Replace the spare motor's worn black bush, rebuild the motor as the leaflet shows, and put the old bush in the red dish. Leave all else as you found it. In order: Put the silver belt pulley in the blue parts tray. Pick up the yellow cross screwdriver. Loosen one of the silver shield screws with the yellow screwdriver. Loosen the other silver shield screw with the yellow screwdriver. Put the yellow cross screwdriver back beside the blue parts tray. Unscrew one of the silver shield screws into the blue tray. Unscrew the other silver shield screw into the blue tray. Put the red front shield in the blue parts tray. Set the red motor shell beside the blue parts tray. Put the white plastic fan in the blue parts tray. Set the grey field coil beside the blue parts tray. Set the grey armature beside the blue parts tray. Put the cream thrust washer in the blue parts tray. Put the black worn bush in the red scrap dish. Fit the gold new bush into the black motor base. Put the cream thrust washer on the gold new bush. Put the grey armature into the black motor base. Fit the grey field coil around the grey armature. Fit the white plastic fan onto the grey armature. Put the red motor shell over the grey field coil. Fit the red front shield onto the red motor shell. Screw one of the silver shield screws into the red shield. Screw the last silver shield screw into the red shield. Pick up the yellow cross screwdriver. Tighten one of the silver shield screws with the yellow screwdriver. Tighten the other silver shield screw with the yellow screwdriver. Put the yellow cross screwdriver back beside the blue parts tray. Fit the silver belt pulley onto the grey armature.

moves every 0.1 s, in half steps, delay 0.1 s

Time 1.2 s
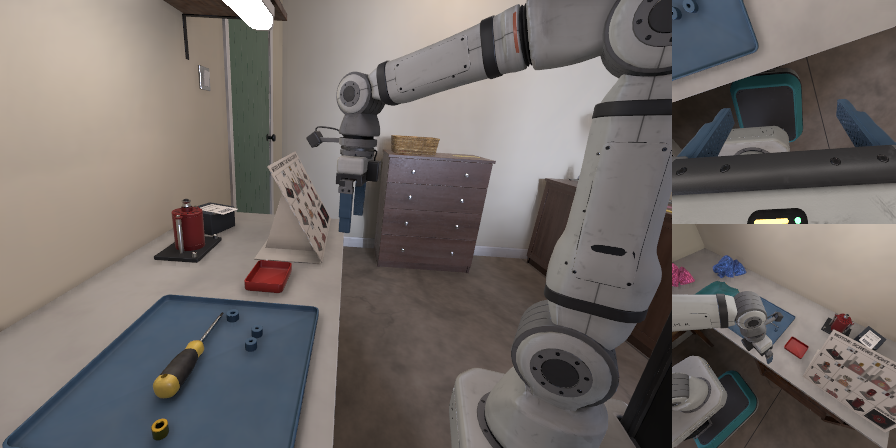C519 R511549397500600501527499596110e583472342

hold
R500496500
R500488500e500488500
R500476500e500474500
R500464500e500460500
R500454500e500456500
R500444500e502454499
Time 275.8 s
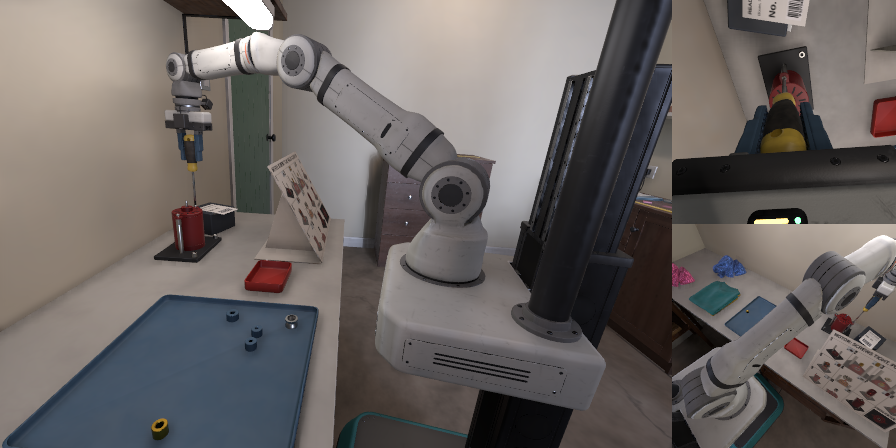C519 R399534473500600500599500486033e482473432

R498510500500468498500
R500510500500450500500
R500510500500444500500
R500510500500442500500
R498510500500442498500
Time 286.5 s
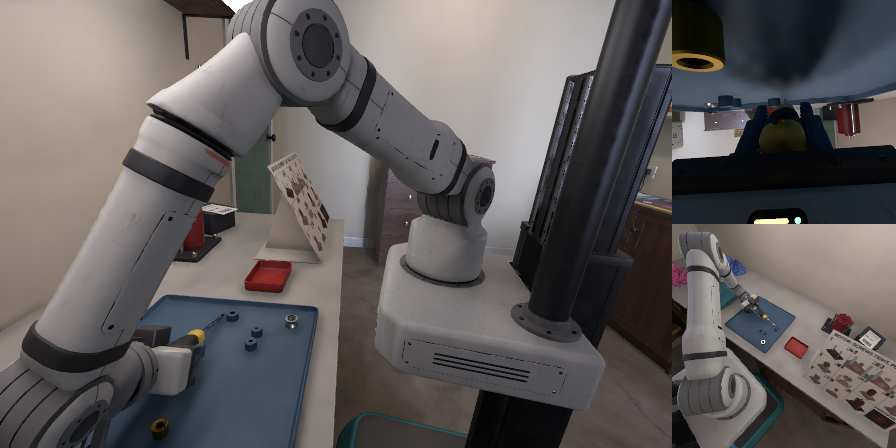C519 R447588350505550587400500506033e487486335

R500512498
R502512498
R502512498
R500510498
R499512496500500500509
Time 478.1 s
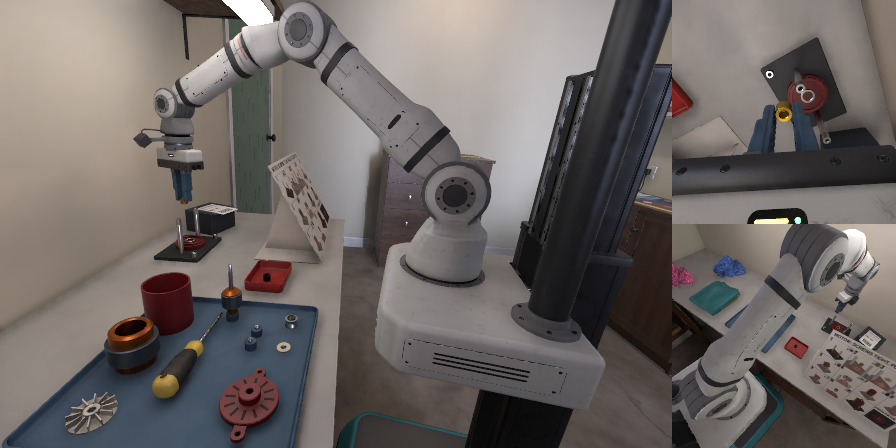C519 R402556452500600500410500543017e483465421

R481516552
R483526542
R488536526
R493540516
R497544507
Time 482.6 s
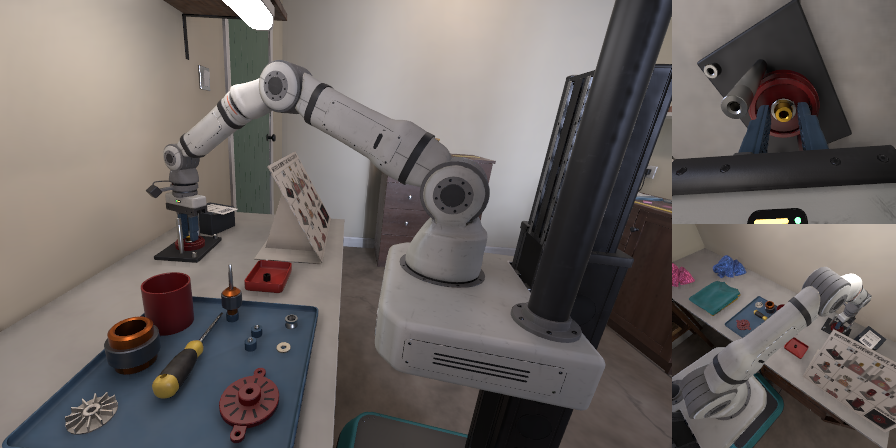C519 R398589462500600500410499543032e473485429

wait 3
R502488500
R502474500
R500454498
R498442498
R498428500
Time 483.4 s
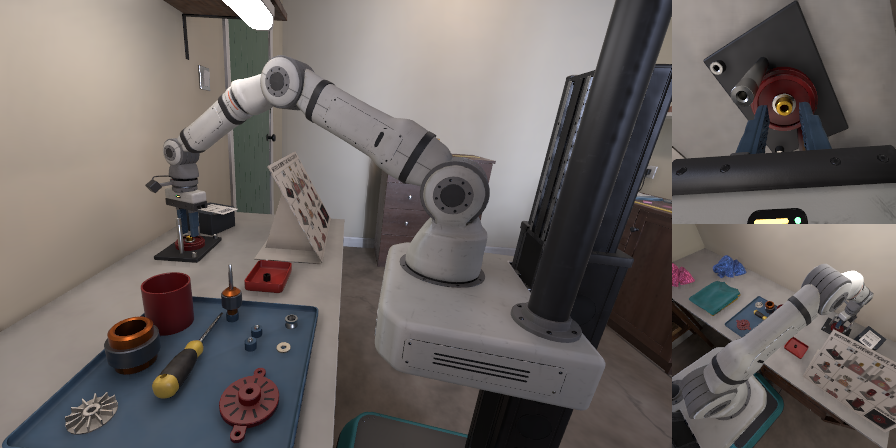C519 R398582462499600500410499543032e475481428

R500416502
R504410497
R510412486
R526434463
R544460440
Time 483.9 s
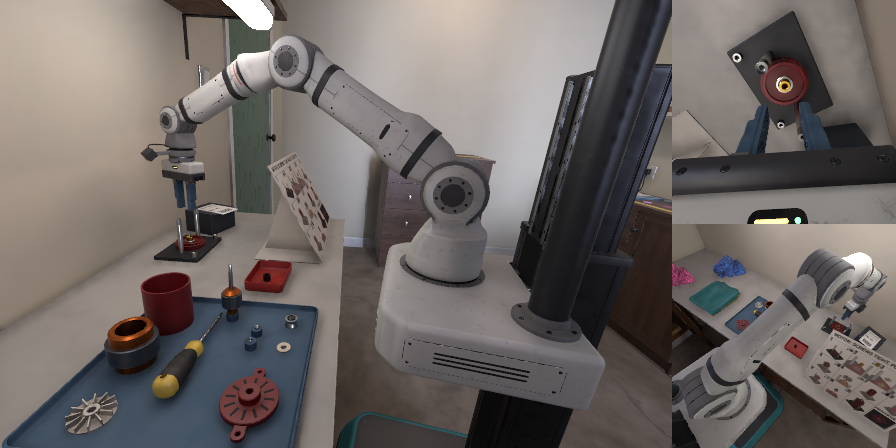C519 R399561460499600500410499543032e481470425

R554482424
R555494417
R555498419
R557496419
R555494421
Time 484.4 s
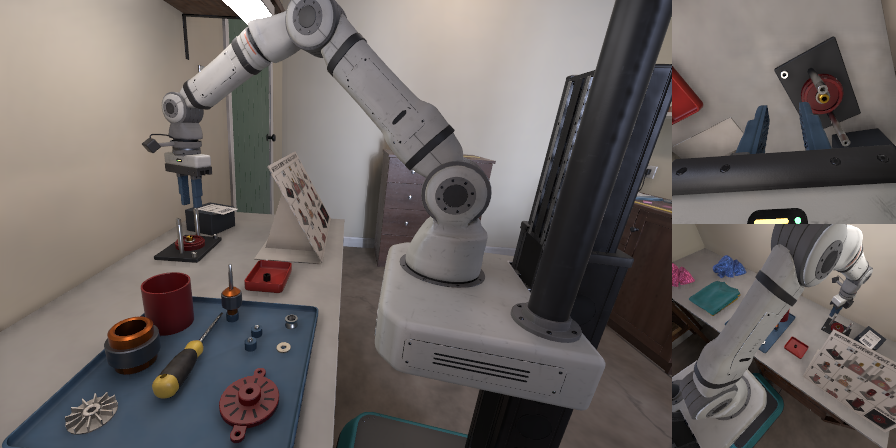C519 R412558441499600501410499543032e492454414

R555494421
R553496422
R555496421
R558500427
R563502430
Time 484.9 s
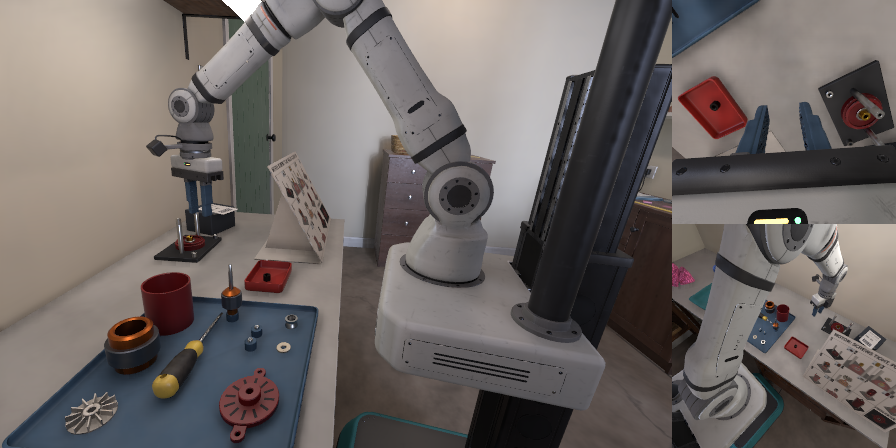C519 R426557421499600501410499543032e502444404

R565502430
R567502428
R567502428
R565502430
R567502431
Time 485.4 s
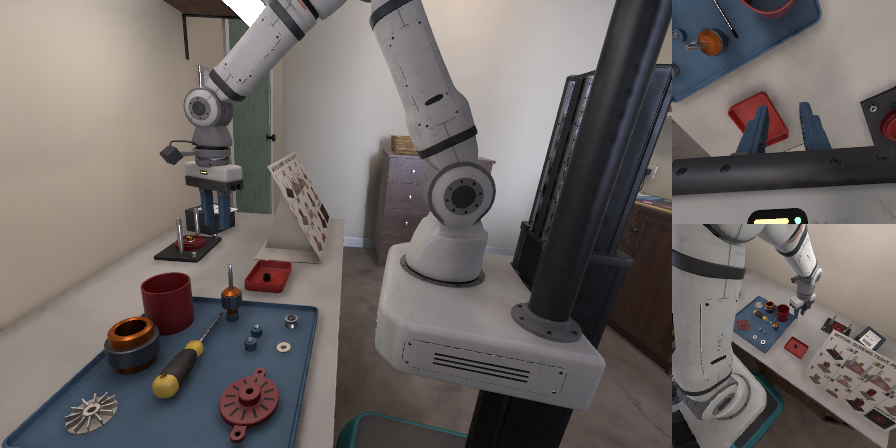C519 R443558403499600501410499543032e514437396

R569502431
R569502431
R567502430
R567504430
R567504431
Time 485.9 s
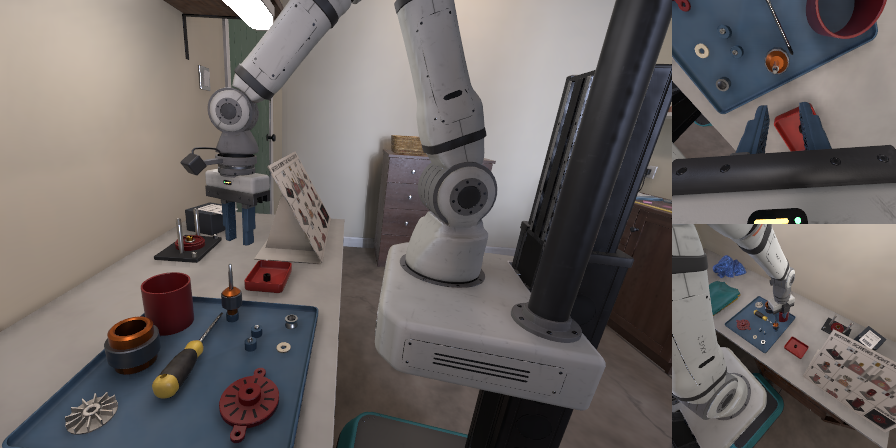C519 R460559386499600501410499543032e526432390

R565504430
R561506429
R557522433
R553544444
R538568461
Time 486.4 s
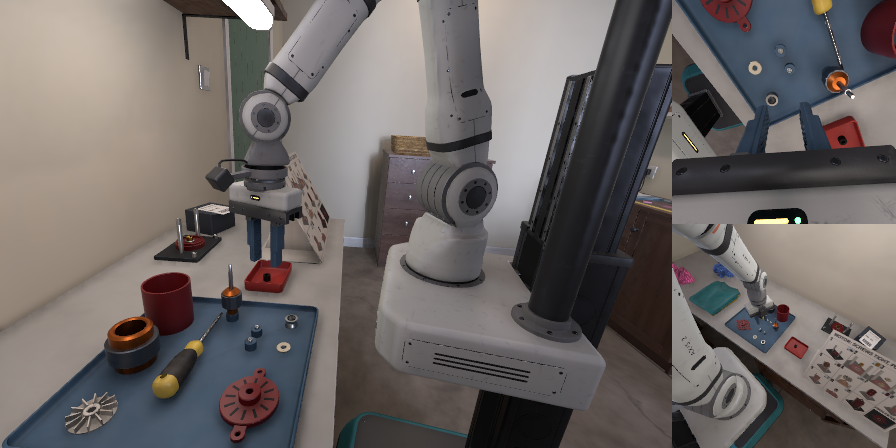C519 R476562369499600501410499543032e532431385

R524582474
R517582483
R516574485
R512562488
R508554490
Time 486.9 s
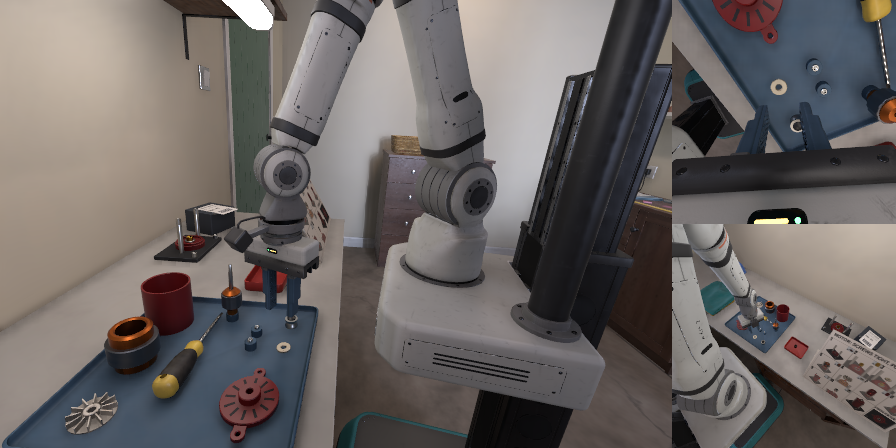C519 R482581363500600501410499543032e516438376

R505548495
R504542497
R500532500
R500522500
R500512500
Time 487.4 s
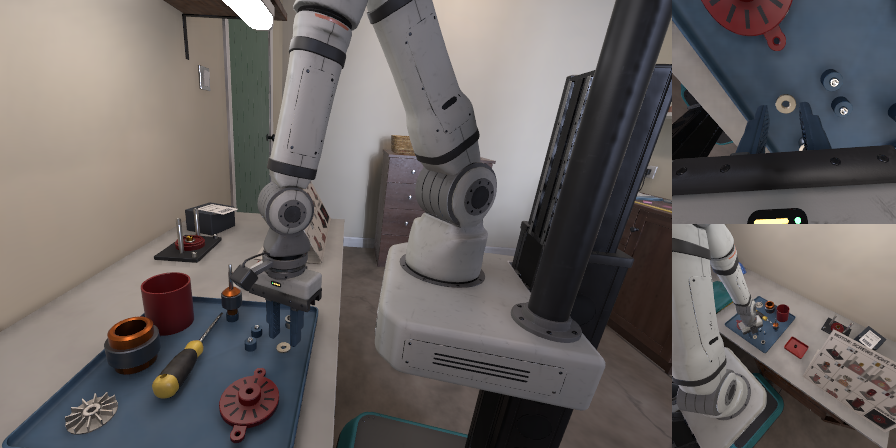C519 R483592362500600500410500543032e507444371

hold
hold
hold
R498500500
R496504501
R496506501
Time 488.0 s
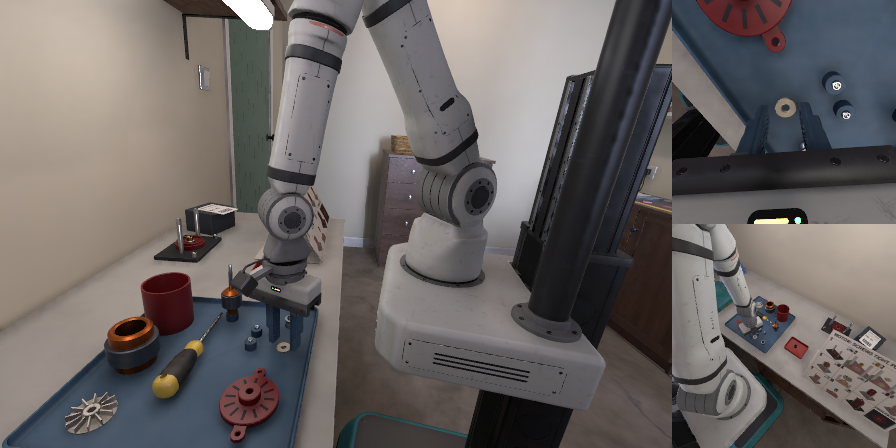C519 R483593362500600500410499543032e506444371

R498506500
R498506500
R498506500
R498506500
R500504500
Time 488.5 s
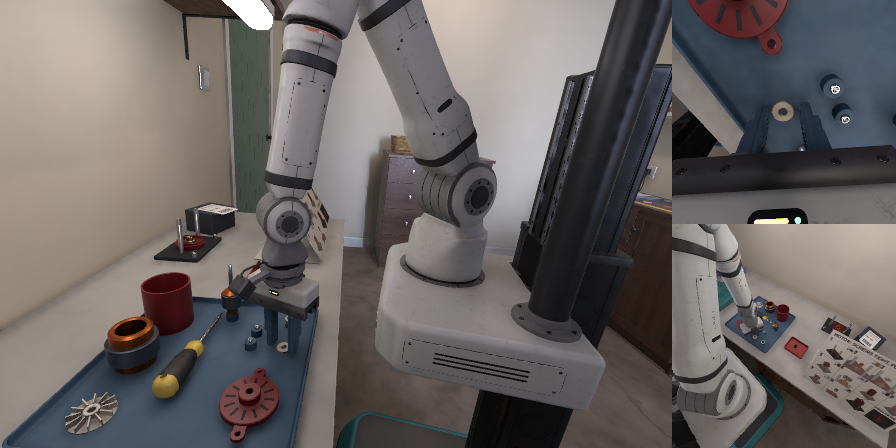C519 R482595362500600500410499543032e504446370

R502504500
R502506500
R500506500
R500506500
R500500500
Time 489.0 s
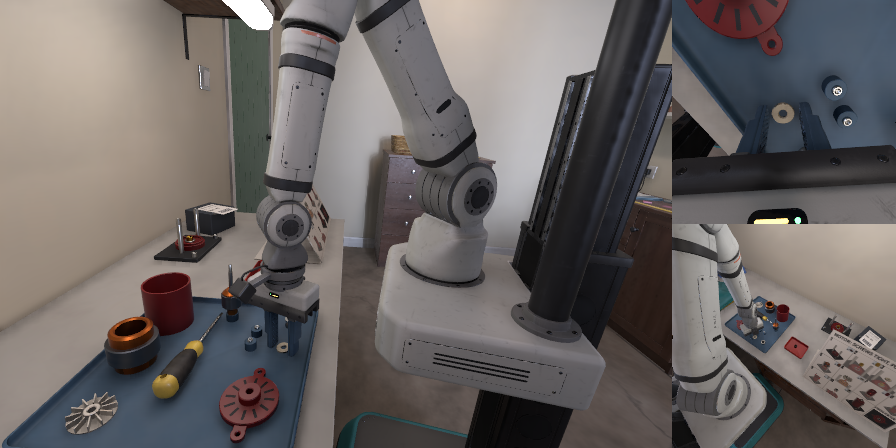C519 R482596362499600500410499543031e503446370

hold
hold
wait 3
R500500500500500500496
hold
hold
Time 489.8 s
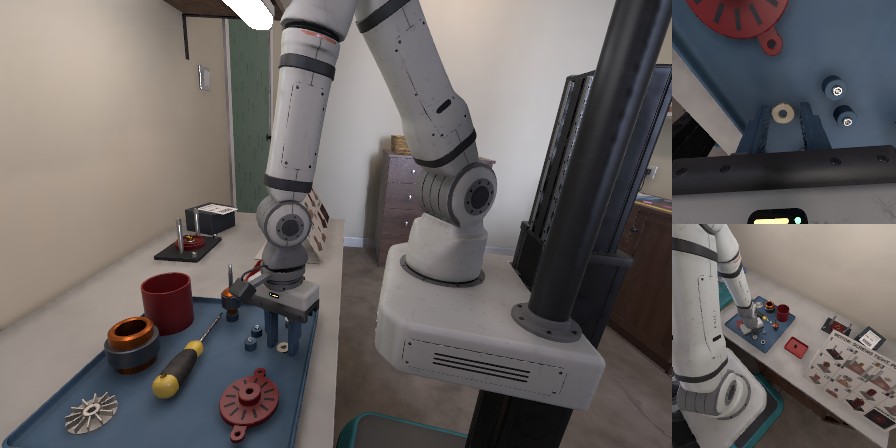C519 R482596362499600500410499543028e503446370

R500500500500500500496
hold
R500500500500500500496
R500500500
R500500500500500500496
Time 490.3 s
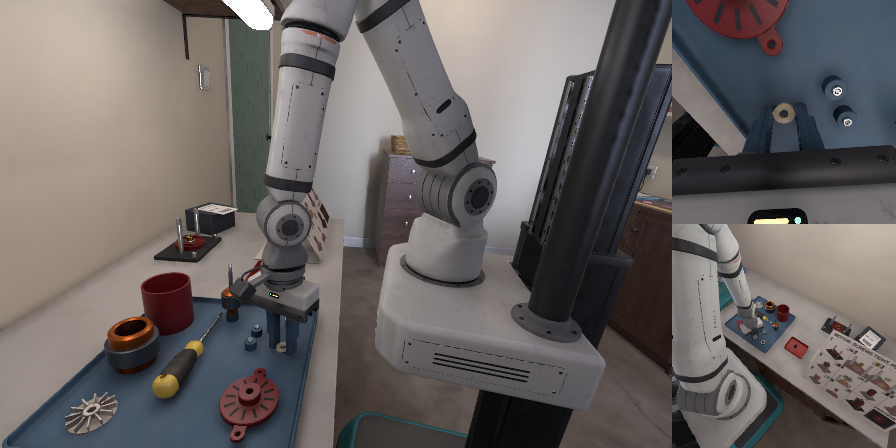C519 R482596362499600500410499543023e503446370

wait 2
R500488500
R500476498
R500464500
R502460500
R500446500
R500434500
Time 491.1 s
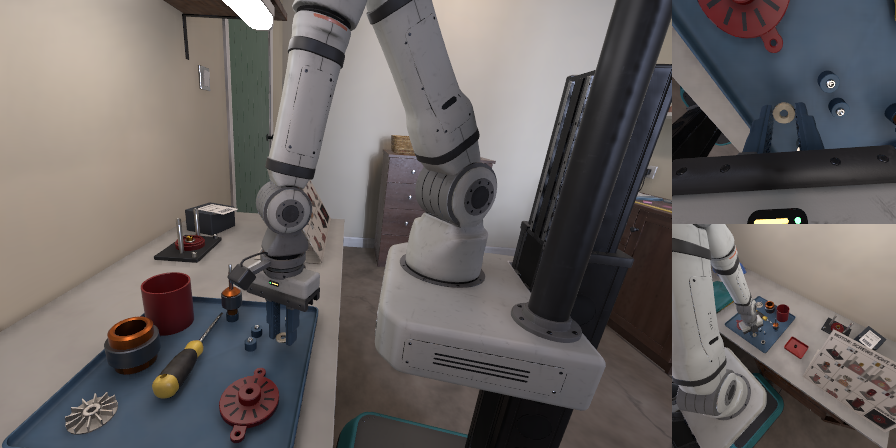C519 R482588362499600500410499543023e512440374

R502420500
R502412500
R500408500
R495410507
R476428526
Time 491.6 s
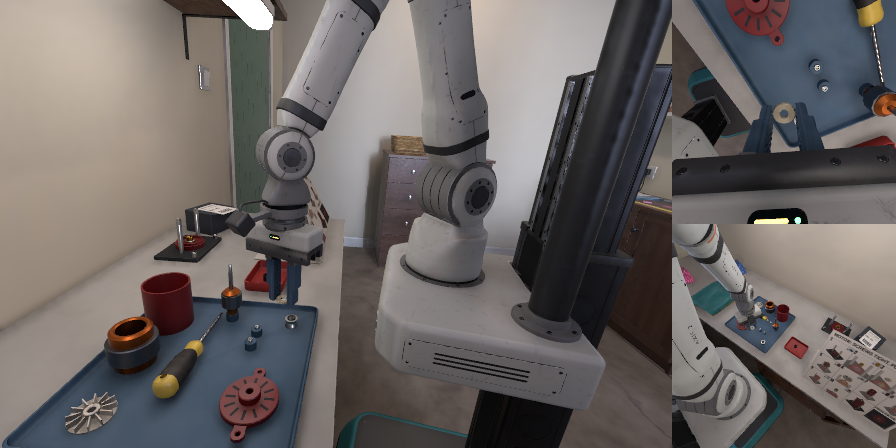C519 R482567362499600500410499543023e533431383

R454450549
R438478564
R435494570
R435500572
R435500572
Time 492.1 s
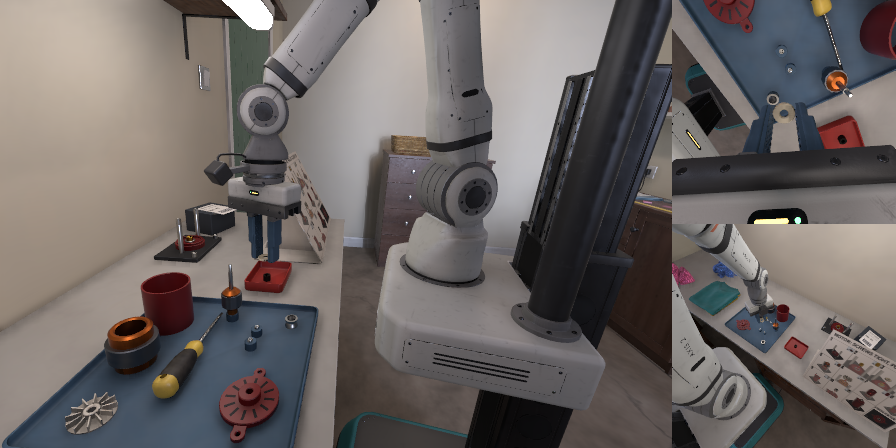C519 R470558375500600500410500543023e530431388

R437500572
R437498572
R437498570
R435498570
R435498568
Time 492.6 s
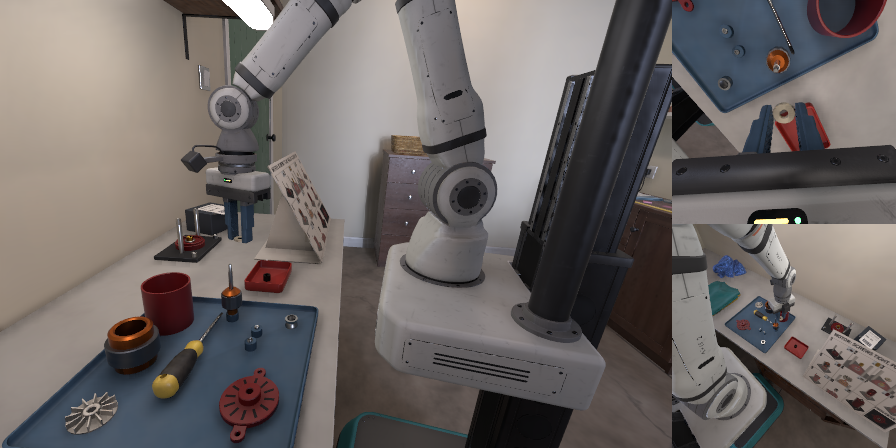C519 R454558393500600500410500543023e519434394

R437496568
R439498567
R437498568
R435500568
R435498570
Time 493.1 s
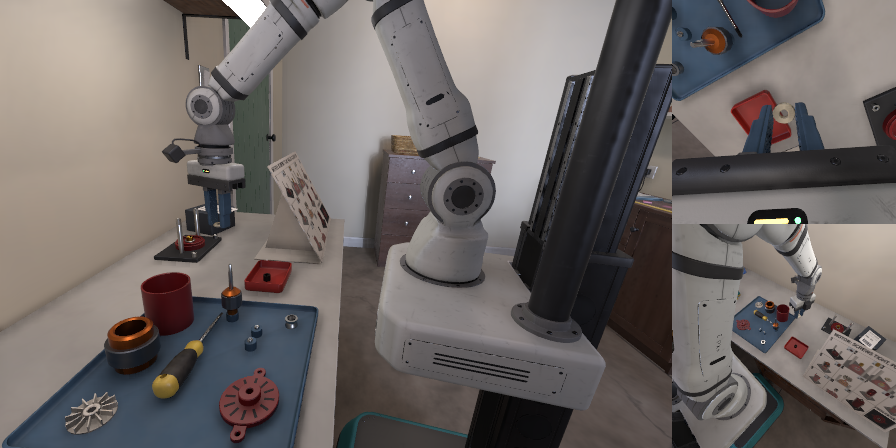C519 R438557410500600500410500543023e508440401

R435500570
R435500572
R440502575
R444500577
R446502576
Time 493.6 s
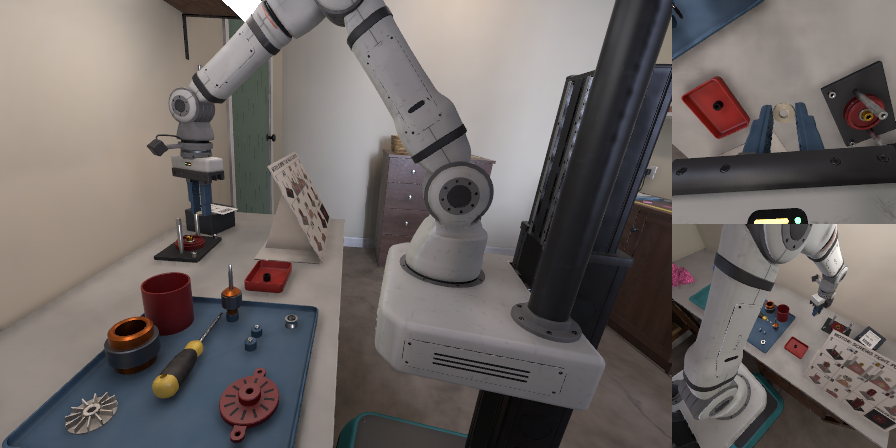C519 R421557429500600500410500543023e496449410

R444502577
R445502581
R445500581
R448502576
R453504567
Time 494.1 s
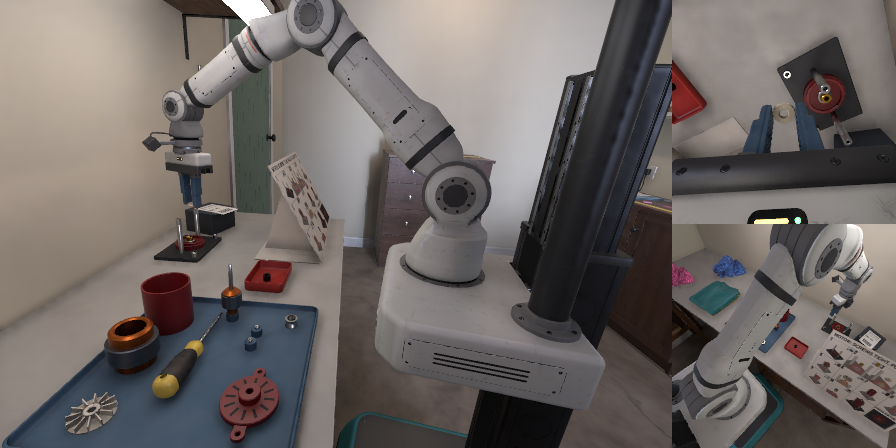C519 R407557449500600500410500543023e486462420

R461510556
R467516546
R476528535
R484536523
R492542514
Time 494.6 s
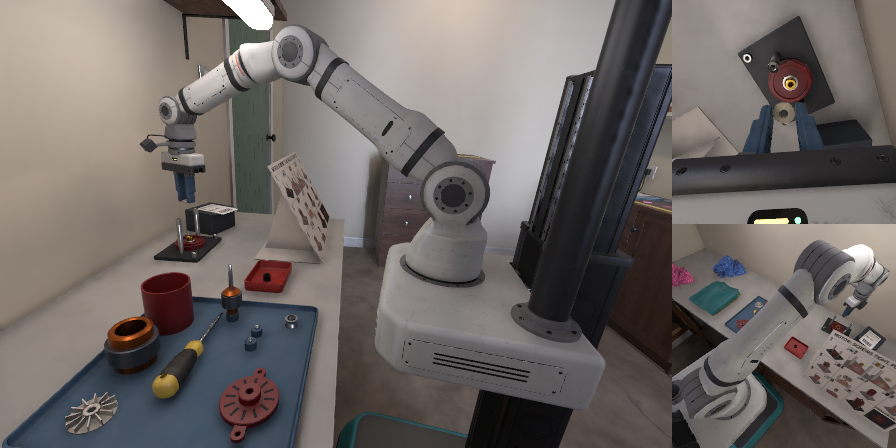C519 R399562461500600500410500543023e479473426

R497544507
R500546502
R502548500
R502546500
R500546500
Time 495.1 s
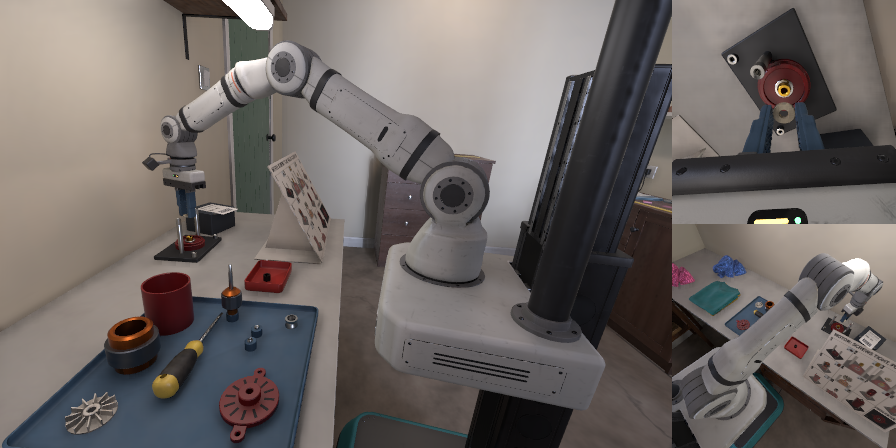C519 R398574462500600500410500543023e476478428

R500544500
R500538500
R500530500
R500522500
hold
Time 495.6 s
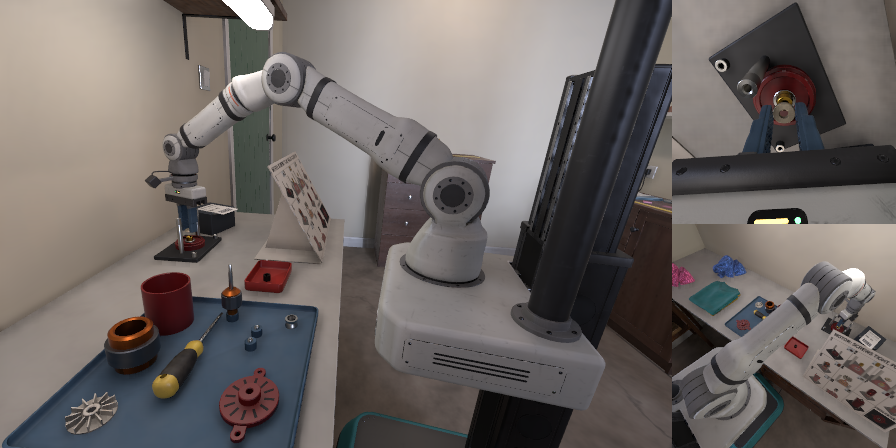C519 R398583462500600500410500543023e474483429

hold
hold
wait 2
R500502500
R500506498
R500508498
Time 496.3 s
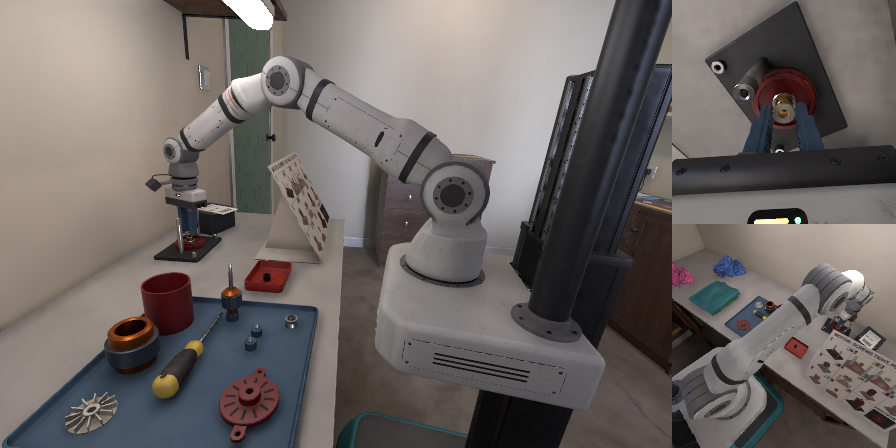C519 R398585462499600500410499543023e474483429

R500506498
R500504500
R500504500
R500504500
R500504500
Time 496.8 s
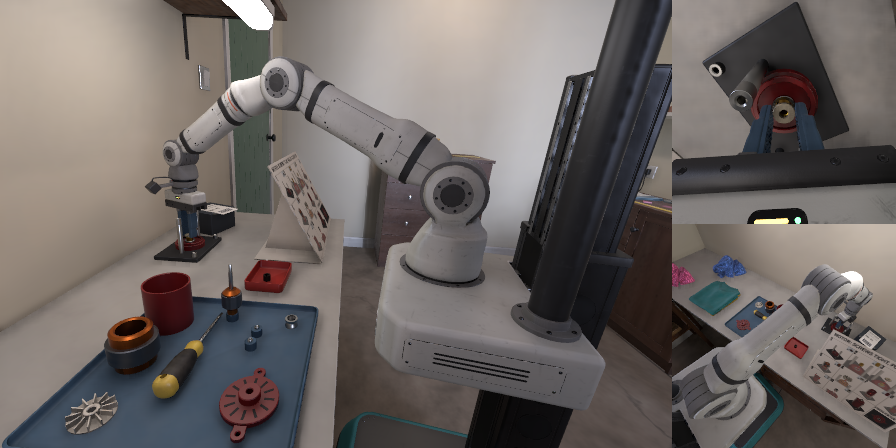C519 R398586462500600500410499543023e474484429

R500504500
R500504500
R500506500
R500500500
hold
hold
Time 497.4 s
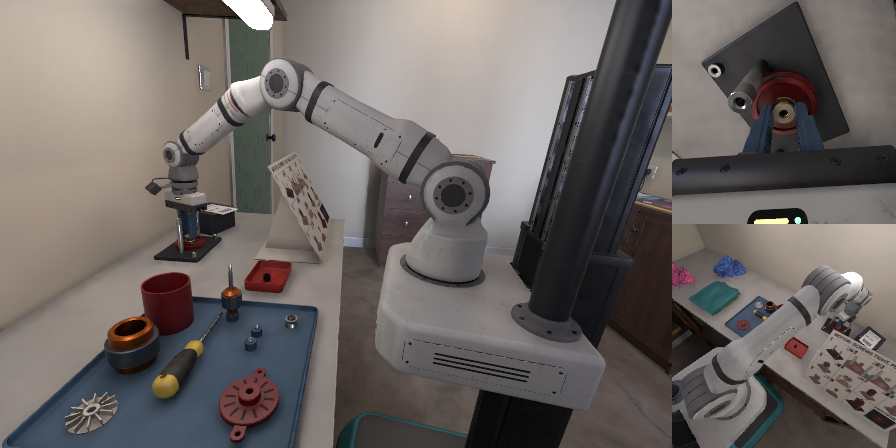C519 R398587462500600500410499543023e474484429

hold
hold
hold
R500500500500500500515
R500500500500500500511
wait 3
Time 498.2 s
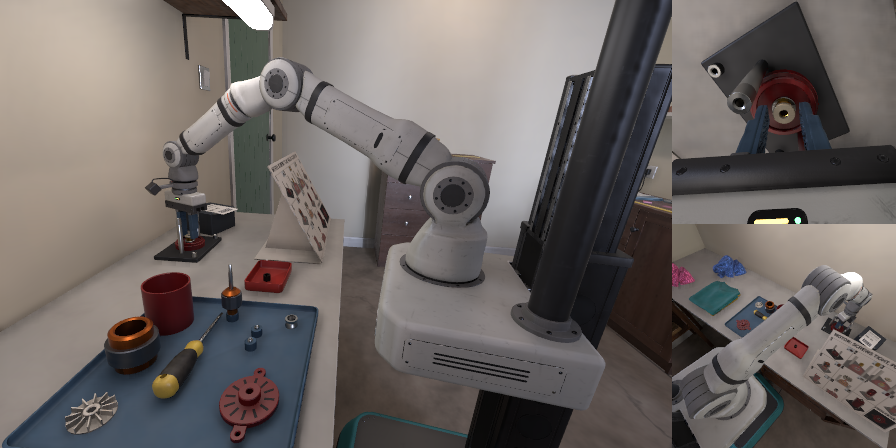C519 R398587462500600500410499543034e473484429

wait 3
R502488500
R502476500
R502464500
R500458500
R500448500
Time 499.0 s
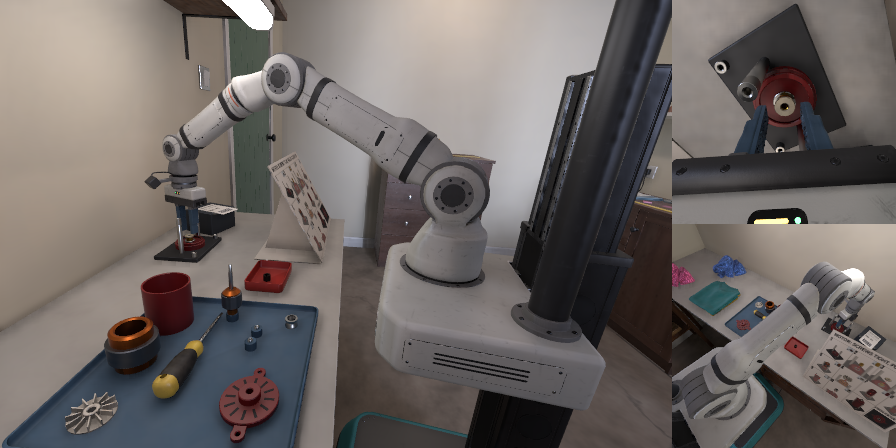C519 R398581462499600500410499543034e475481428

R500438500
R500426500
R500416498
R511420482
R524432461
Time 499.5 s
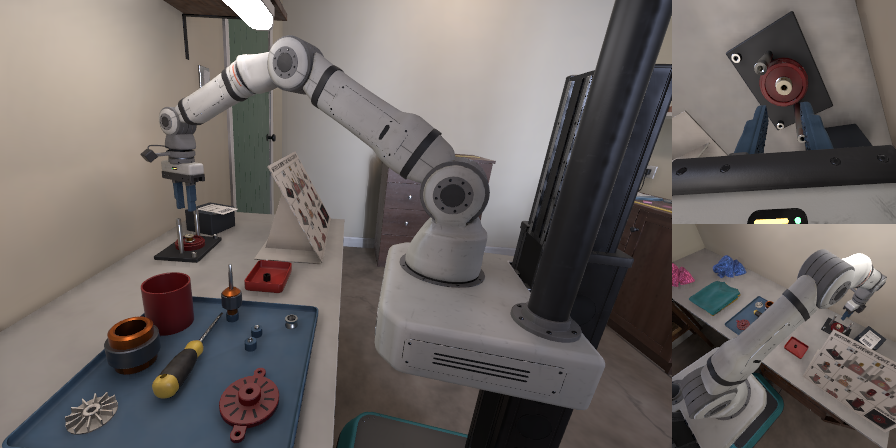C519 R398562461499600500410499543034e479473426

R540456440
R550478426
R555494419
R553496420
R553496422
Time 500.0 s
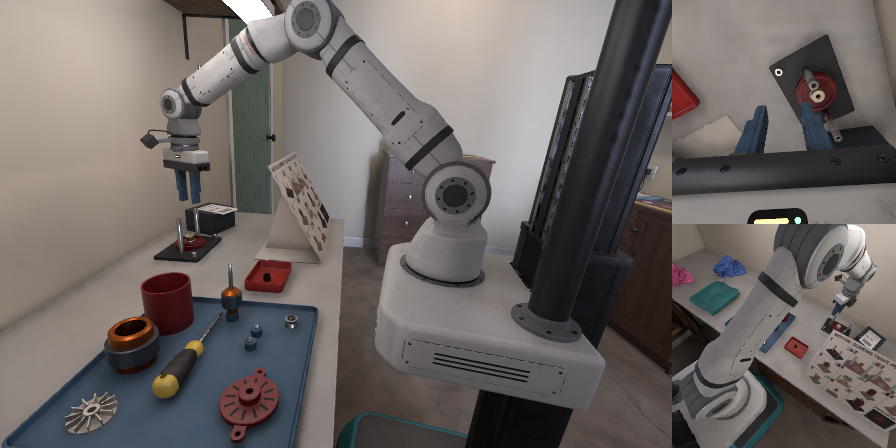C519 R410556443499600501410499543034e490456416

R556494423
R558494423
R557492421
R555494421
R553496422
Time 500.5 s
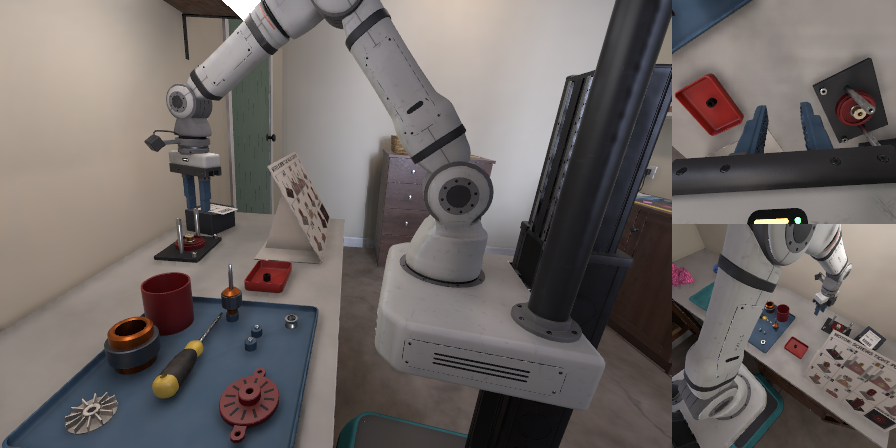C519 R424555423499600501410499543034e501445406

R555498421
R555498421
R555502421
R553506422
R551508422
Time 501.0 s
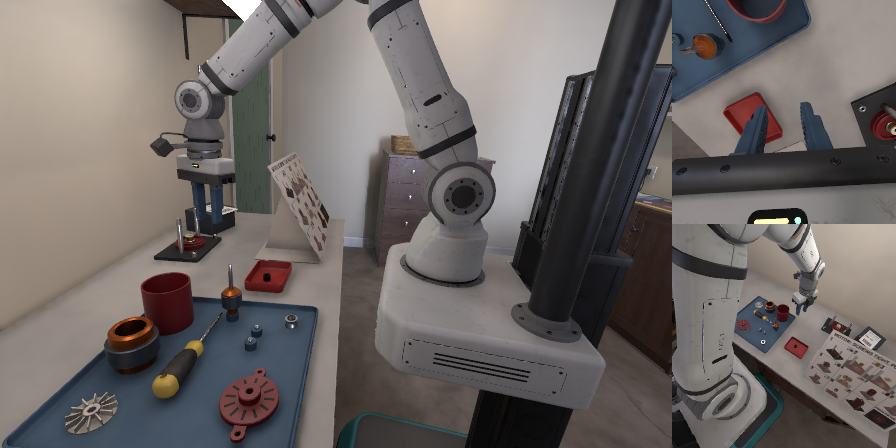C519 R438555403499600501410499543034e511438397

R552506424
R550504428
R547504433
R543510442
R538516451
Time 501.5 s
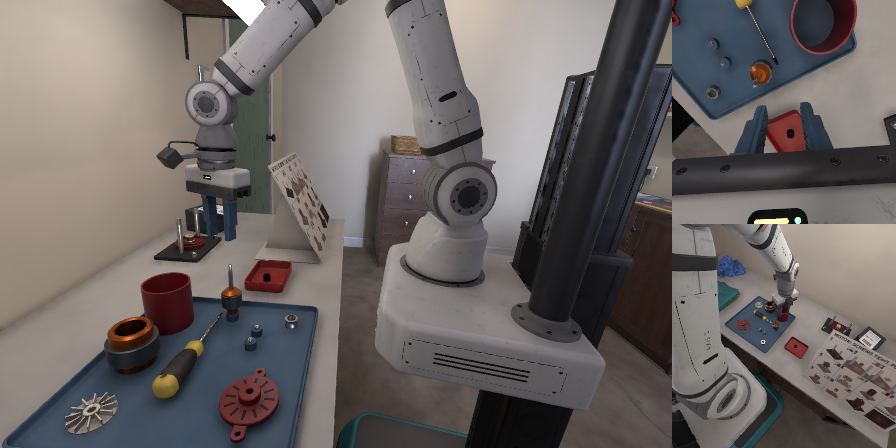C519 R451557386499600501410499543034e519435390

R526526465
R517536479
R508544490
R504548497
R500544500
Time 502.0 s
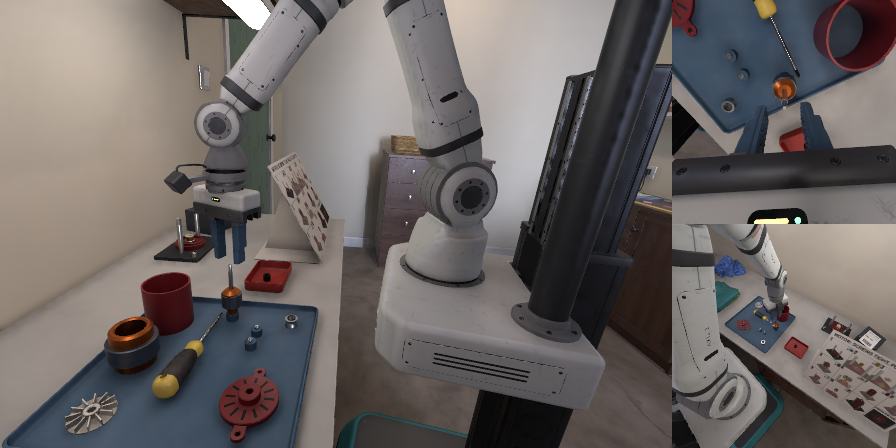C519 R455566380499600500410499543034e515437388

R500538500
R500530502
R500522502
R500512502
hold
